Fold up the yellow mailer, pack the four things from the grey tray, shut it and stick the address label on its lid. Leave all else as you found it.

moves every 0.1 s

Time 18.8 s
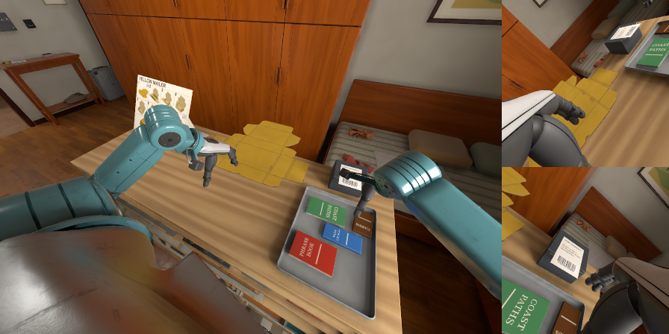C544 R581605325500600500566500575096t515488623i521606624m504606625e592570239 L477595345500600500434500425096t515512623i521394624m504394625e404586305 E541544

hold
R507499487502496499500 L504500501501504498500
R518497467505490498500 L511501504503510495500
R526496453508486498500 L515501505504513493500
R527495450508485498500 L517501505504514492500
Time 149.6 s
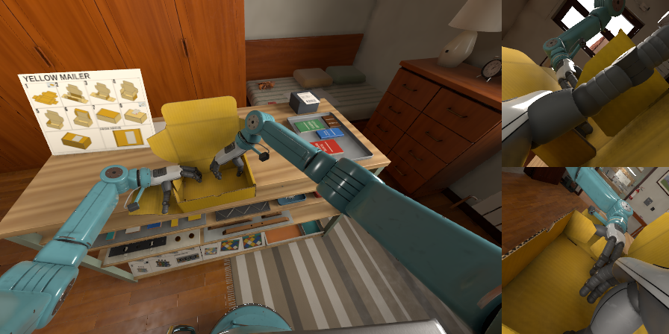C548 R480622350498600500401498489052t515513624i521580625m504580625e546572300 L447628346553582522423557472059t622500532i520428626m506425627e402595262 E496548

R500507502
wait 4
R500502502
hold
hold
R499503501t499500501
R499505501
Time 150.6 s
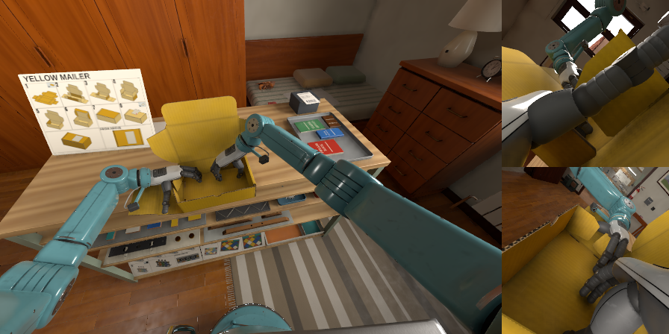C548 R480624351498600500401498489052t516513624i521580625m504580625e546572300 L447628346553582522423557472059t622500532i520428626m506425627e402595262 E496548

R500508501500500500500
R500511502
R501512502
hold
Rt498503500
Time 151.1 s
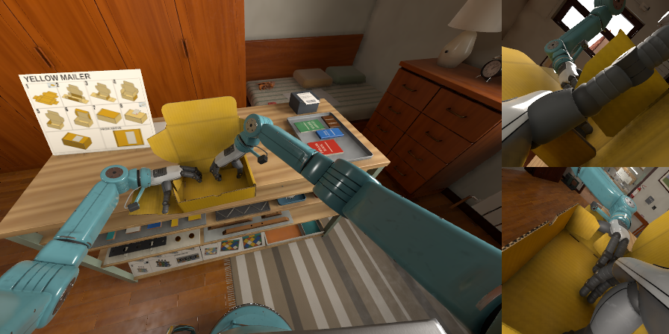C548 R479624351499600501401499489053t516512625i521580625m504580625e545572301 L447628347553582522423557472059t622500532i520428626m506424627e402595263 E496548

hold
hold
R501512501 L502498497
R501513501t497503499 L500478498
L497460500497500502500i501498499m498499497
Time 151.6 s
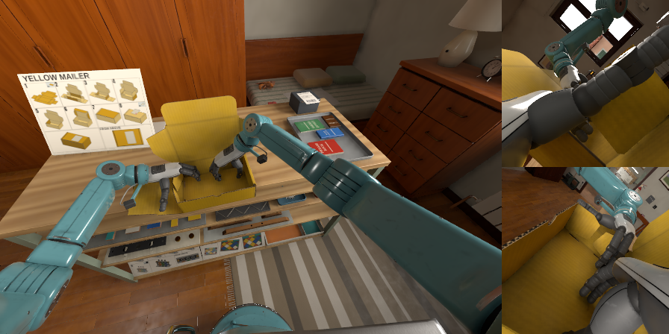C548 R479624351500600500401500489054t517511624i522580625m504580625e545572300 L447622345551584520421555471055t622500532i520429626m506432627e400595261 E496548

R503512500t496505499i499501500 L491454499498500503500m498495498
L500503501500500500500
Rt496505500 L504523503
Rt496505500
Rt495506501
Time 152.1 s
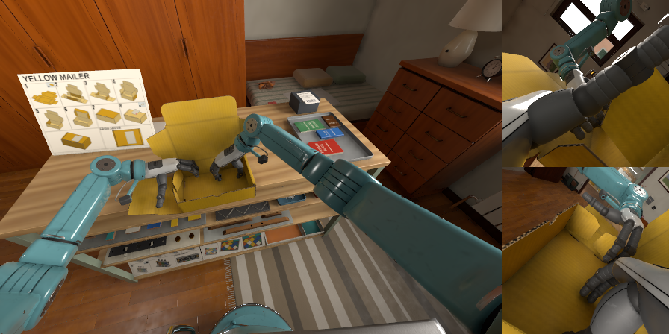C548 R479624351499600500401499489054t516512624i521580625m504580625e545572300 L447620345550584520421554470059t622500532i521426625m504426626e399594262 E496548

hold
hold
R501513501t495506500 L489491495498497503500
R501515500 L475475486496493507500
R501517500 L466466480494491510500
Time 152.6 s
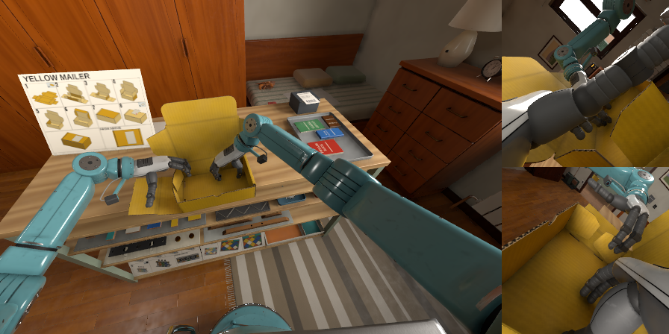C548 R479624351500600500401500489053t516512625i521580625m504580625e545572300 L440613341543588520420547463059t622500532i521426625m504426626e393592258 E496548

R502519500t494507499e503505499 L465466480494490511500
R502520500e503505499 L464476480494489509500
Ri501501501 L462490479494489508500
Rt493509500m499501501 L460498478494488507500
R502520500499500502500 L459500477494488507500
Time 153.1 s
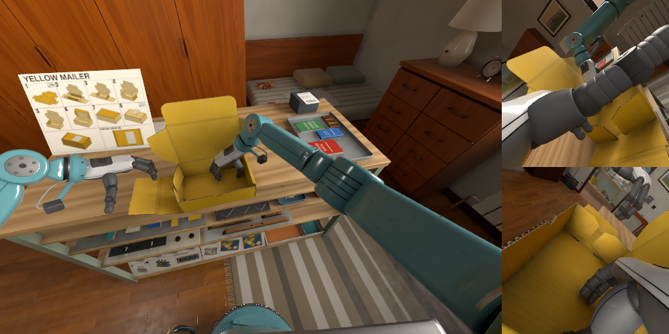C548 R479624351499600500401499489054t516511624i521580626m504580625e545571301 L419604329524596517424529442059t622500532i521426625m504426626e376580243 E496548

L471500485496491505500
Rt493510499 L488501495
Rt493510499m500501500
Rt492511499
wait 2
Rt492511499i501502500 L499503503
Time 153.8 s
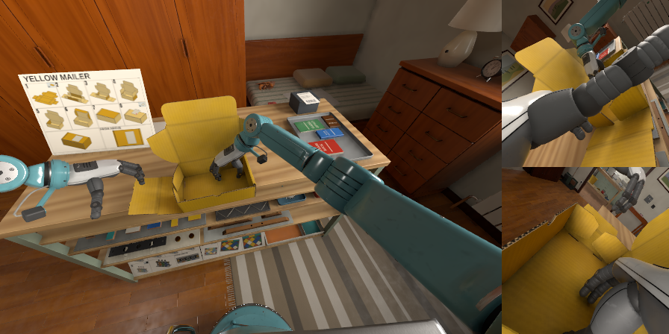C548 R479624351499600500401499490053t516512625i521580626m504580625e545571301 L413603325519597517426526438059t622500532i521426625m504426626e372575236 E496548

L498504504
Rt491512498
hold
hold
Rt491513499i500501500 Lt495506524i500481500m500481500
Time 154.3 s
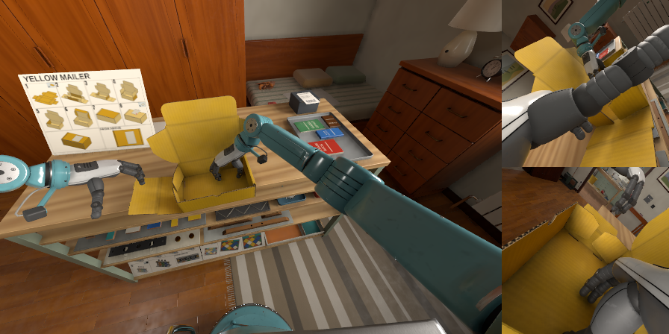C548 R479624351499600500400499490054t516512624i521580625m504581625e546571301 L413604326519597516426525438059t622500532i521426625m504426626e372575237 E496548

Lt477512554i500478501m500480501
Rm501500501 Lt450515571i500474499m500476500
Rt491513499 Lt422509562i500484498m500482499
Rt490513498 Lt417499538
Rt490514498m500499500
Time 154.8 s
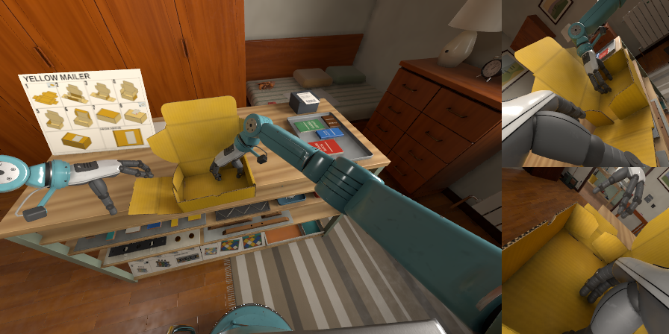C548 R479624351499600500400499490054t516512624i521580625m504581625e546571301 L413604326519597517426526438096t542517619i521396625m504395626e372575237 E496548

Lt472496504
Lt492499500
Rt490514498
Rm501499501 L497503501501500499500t500496501i500503500m500504500
L489506498505499494500t500490502i500509500m500510500
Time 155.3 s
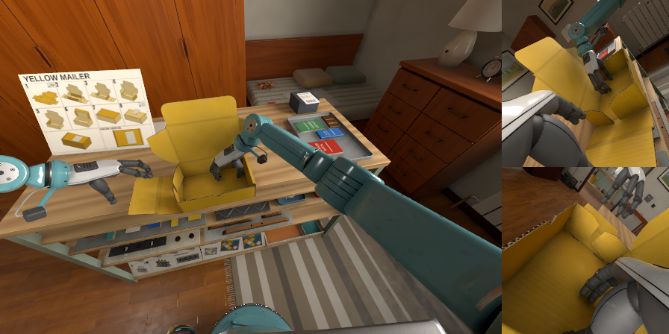C548 R479624351499600500400499490054t516512624i521581625m504581625e546571301 L413604326520596517426526438096t515512623i521398625m504395625e372575236 E496548

Rt489515498m501498501 L481508495508498490500t500486502i500510500m500512500e502507476
L477510493510498488500t500488501i500507499m500512500
L476510494510497489500t500492500i500508499m500512500
L477512494510497489500i500511500m500512500
L479515494510498489500t500497498i500512500m500512500
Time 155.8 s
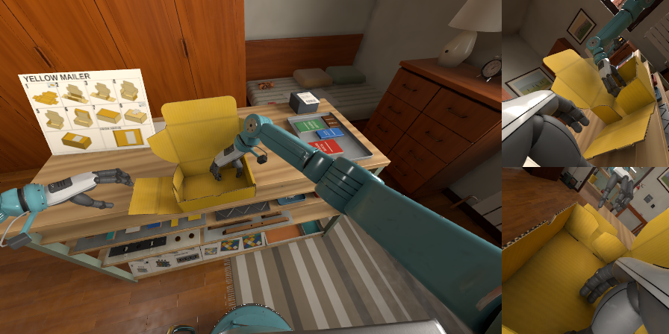C548 R479624351499600500400499490052t514514624i521581625m504580625e546571301 L402608322537586535437551442067t515496625i521414625m504414625e377584224 E496548

L483522496508498491500t500492499i500505500m500505500
Rt492513498 L489530498504499495500t500489500i500504500m500504500
Rt493512498 L494537500502500498500t500495500i500505499m500503499
Rt494511498m500499500 L497537501t499500500i500501500m500501500
L499524501499500500500t500497500i500500501m500501500
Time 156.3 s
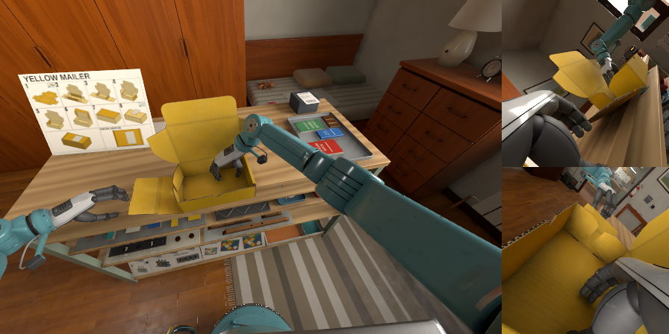C548 R479624351499600501401499490049t512516624i521581625m505580625e546571301 L397622320545578543443562446050t515488624i521423625m504422625e385593224 E496548

Rt496510499i499500500 Lt500488499i500507500m500503500
Rt497509499 Lt500499500i500501500m500501500
Rt498507500 Lt500501500
R502520499499499501500t499507500 L502502503i500496500
Rt500506501 L512503506500500499500m500499500
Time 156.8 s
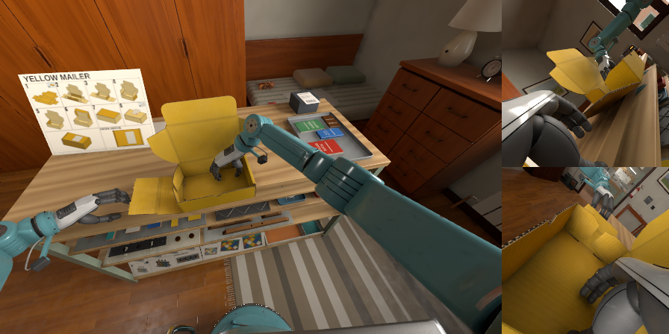C548 R479624351499600501401499489048t511517623i521580625m504580625e546571301 L398624320544579542443561446046t515484624i521424626m504423625e386594224 E496548

Rt500505501 L521502508501500498500i500499500
Rt501504501 L524500509502500498500e506505499
Rt502504501 L521497508
Rt502503501 L516489507501501499500
Rt503502501m499500501 L513481507501503499500
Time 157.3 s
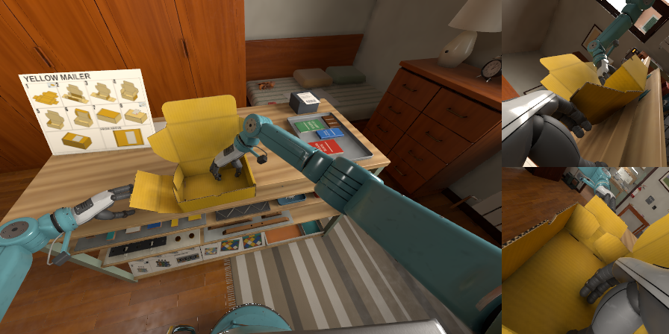C548 R479624351499600501401500489048t512517624i521580625m504579625e546571301 L409622323547577544444564447047t515485624i521423626m504423625e388596224 E496548

Rt504502501 L513478507501504499500t500499500
Rt504501501i500501501 L514479507501504499500
Rt505501500m499502500 L516481508501503498500
Ri501501500 L518482509501504498500m500498501
Rt505500501m500502500 L519484509500505499500i500497500m500499500
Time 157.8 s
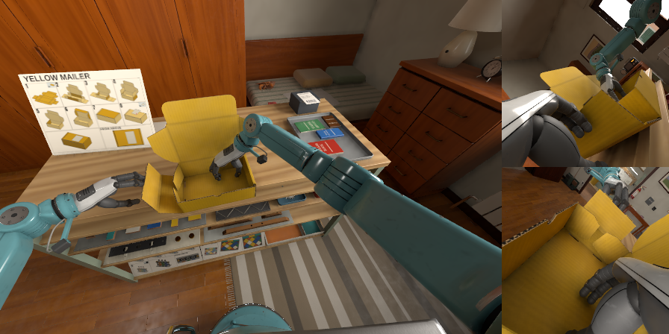C548 R479624351499600501401499488049t513516624i521580626m503580626e545571301 L417611326551575542443567452045t516484624i521426625m504422625e387595227 E496548

Rt506500501 L521487509500507500500
L522488509500508500500i501495500
Rt506499501 L522490510499509501500i501495500
Rt507499501 L523492512498512503500i501495500
Rt507498501 L523494513497514506500
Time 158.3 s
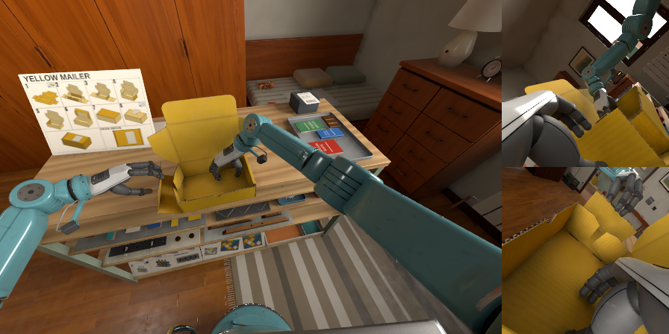C548 R479624351499600502401499488049t513516624i522580625m504580625e545571301 L429604329556576533434565462048t515484624i522421625m504422625e386593238 E496548

Rm501501500 L522496512496511510500i500501500
Rt507497501i499501500 L520497511496506513500
L520499511496502516500
Rm500501500 L518502510496500517500t499499500
Rt508497501 L516504509496499517500t499499500e496486519
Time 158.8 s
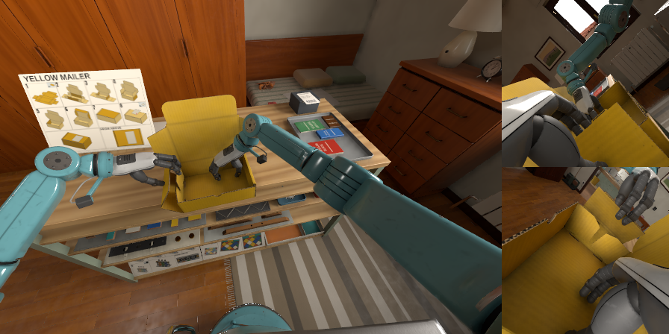C548 R479624351499600502401499488050t513515624i521580625m505581625e545570301 L439603334538590521416543466048t516484624i522422625m504422625e385587252 E496548

Rt508496501i500502500 L513507508495498518500
L512509508495498518500
L512511509496500517500
L509515511497503516500
Rt508495502 L504519513497505515500
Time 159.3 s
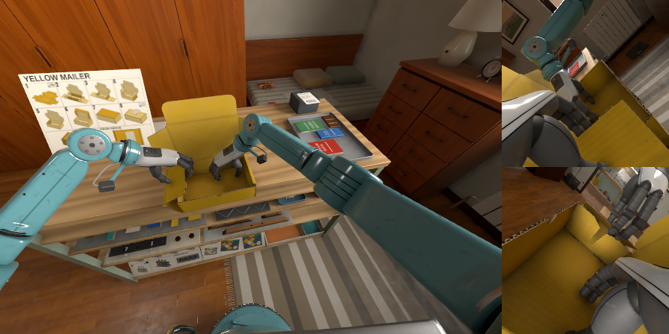C548 R479624351499600502401499488050t513515624i521580625m504581625e545570301 L444607337506599514408511463050t516486624i522422625m504422625e387581264 E496548

Ri500503501 L499523514498507511500t498496500
Rt509495501m499500500 L496527513499508506500
Rt509495501i500499500m500499500 L492528512500508501500t497488500
Rm500499500 L491526511501507498500t495482500
L496519507t493478499
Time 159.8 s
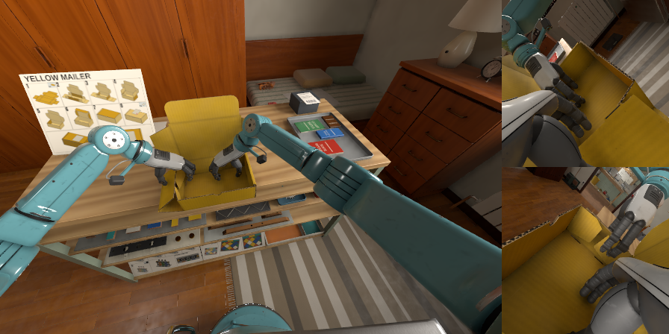C548 R479624352499600502401500488055t513511625i521580625m504581625e545570301 L439616342494599512403498474061t518498624i522422625m504422625e391580269 E496548

Rt504506500i500497500m500499500 L501511504t494475499
Rt503516498i500492499m500496499 Lt494473498
Rt503527495i500486498m500492498 Lt497477497
Rt503529495i500483498
Rt503523496i500489498 L501503502500501499500t501493499
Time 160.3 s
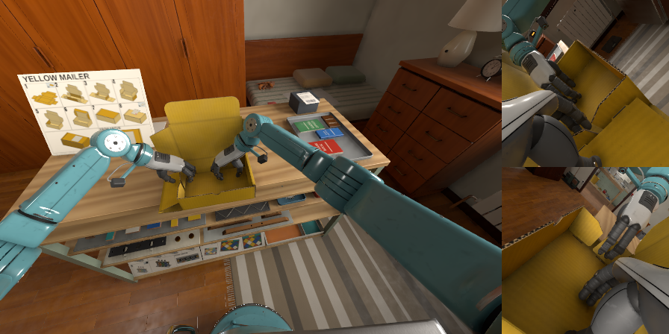C548 R480624352500600501401500489041t513516624i521570624m504574624e545571301 L439618342496599513403499475037t511473623i522422625m504422625e391581269 E496548

Rt503517498i500498500m500500501 L500503502t502498500
Rt502510499i500505501m500503501 Lt503502501
Rt502495501i500515502m500508501 Lt503504501
Rt502494502i500518502m500509502 Lt504506501
R499519497t503495502i501519502m500508502 Lt503507501
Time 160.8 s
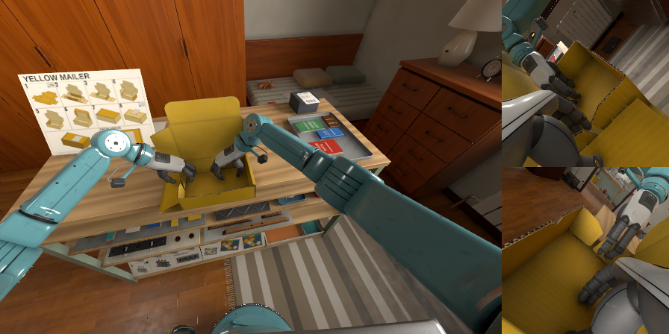C548 R479624351500600501401500489047t513513624i521572624m504578625e545571301 L439618342496599513403500476038t514475623i522422625m504422625e391581269 E496548

Ri501516501m500506501 Lt502507501
Ri501512500 Lt502507501
Rt504500501 Lt501506501
Ri499500500
Rt504502501i499493500 Lt501503500
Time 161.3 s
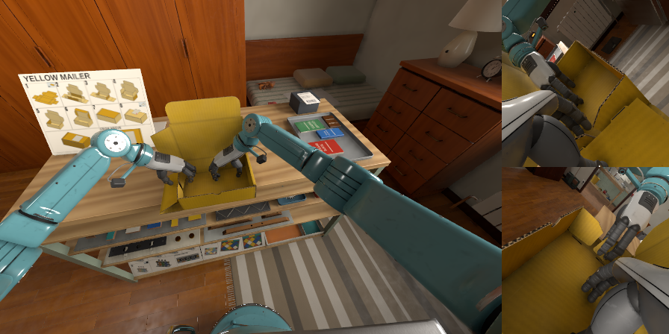C548 R479624351500600502401500489060t513511624i521589625m504582625e545570301 L440618342496599513403500476048t516484625i522422625m504422625e391581269 E496548

Rt505502501i500492500m500502501
Rt505503500i500492500m500501501 L500498502t500502500
Ri500494500 L500490502t500501500
Rt505504500i500495500 L500481502
Rt506505501i500495500m499501501 L500477502t500499500
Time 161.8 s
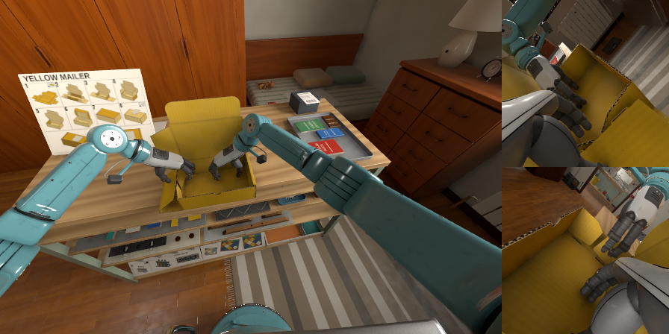C548 R479624351499600502401499488057t514510624i521582625m504582625e545571301 L439614342496599513403500476050t516487625i522422625m504422625e391580269 E496548

Ri500495500m499500501 L499475502499500499500t500498500
Rt506506501 L497474502499501497500
L493473501498502494500t499497499
Rt507507500 L487474499497502489500
Rm500499500 L486480498497502488500t499499500
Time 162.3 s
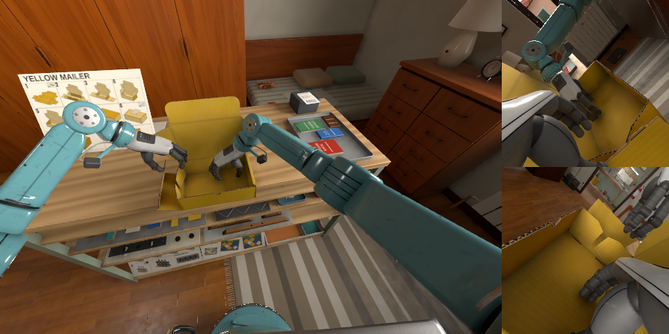C548 R479624351499600502401499488054t514511624i521578625m504582626e545571301 L437599342506599511403508478047t515484624i522422625m504422625e388575271 E496548

Rt507507500i500500501 L492491500499502493500
Rt507508500i500501500m500498500
hold
Rt508508501i500501500m499498500
Rt508508501i500501500 Lt500498500i500502500m500502500
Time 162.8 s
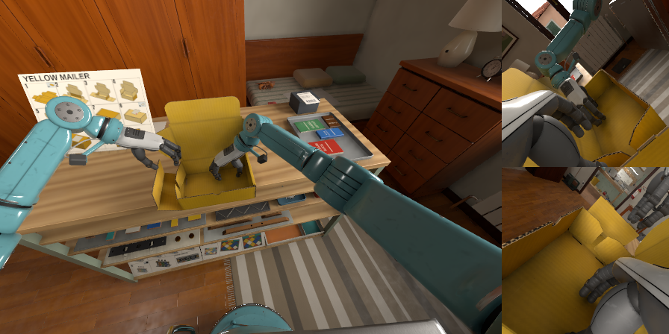C548 R479624351499600502401499488053t514512624i521579625m504581625e545570301 L435596341512599510403514480048t515484624i522422625m504422625e388575271 E496548

L499502503500500502500t500495500i500505500m500505500
Rt508508500 L499504505500500505500
Rt508508500i499502500m500499500 L499505507501501507500t500496500i500505500m500504500
Rt508509500 L499505507501501507500t500496500i500504500m500504500
Rm501498500 L499504506502501506500t500496500i500504500m500504500
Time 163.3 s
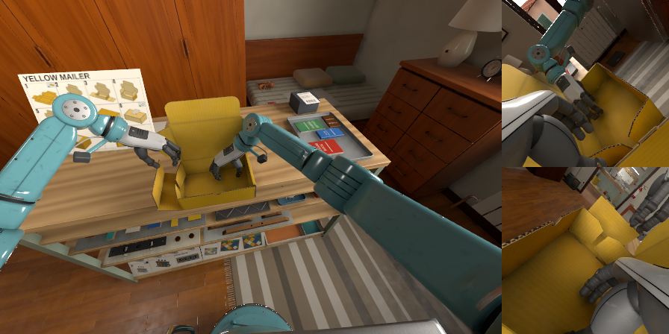C548 R479624351499600502401500488053t514513625i521580625m503581625e545570301 L435597343504599511402506481036t515479624i522428625m504428625e389573273 E496548

L499505506502501506500t500496500i500504500m500504500
Rt508509500 L499513505501500504500t500495500i500504500m500504500
L499523503500500502500t500495500i500504500m500504500
Ri500501501m500499500 L499529501t500495500i500504500m500504500
L500529501t500495500i500504500m500504500
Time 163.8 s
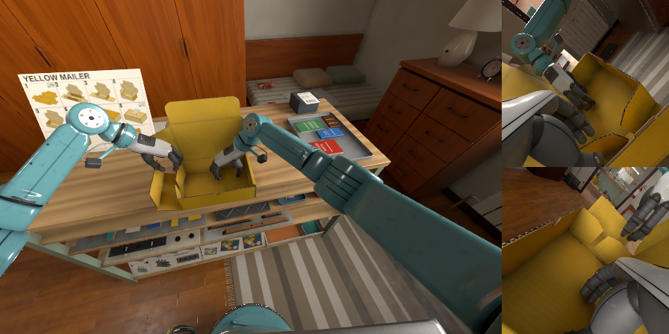C548 R479624352500600502401500488052t515513624i521580625m504580625e545570301 L434606344497599513402500482022t515472625i522435625m504434625e390575272 E496548

L506522501t500495500i500504500m500504500
Rt508509500m500501500 L513515502t500495500i500502500m500503501
Rt509508500i500501500 L518515505t500495500i500496501m500501502
L521513509t500495500m500499503
L519513514t500495500m499499504
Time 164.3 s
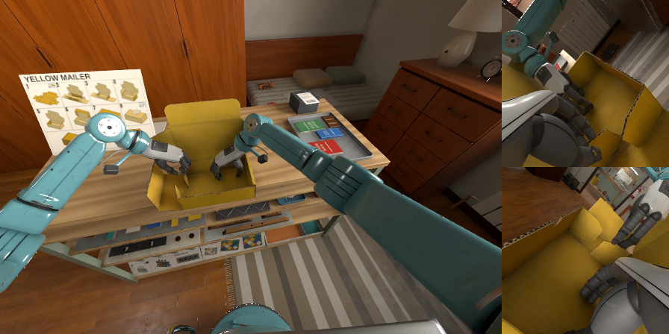C548 R479624352499600502401499488052t514514624i521581626m504580625e545570302 L442610345499599514402501482006t515464625i521439624m505448621e393578274 E496548

L515513517t500495500m499498504
L508512514t500495499m499496505
Ri501500500 L501511507t500495499m500495506
L491510496t499496500
L482510488t500494498i500503499m499490506
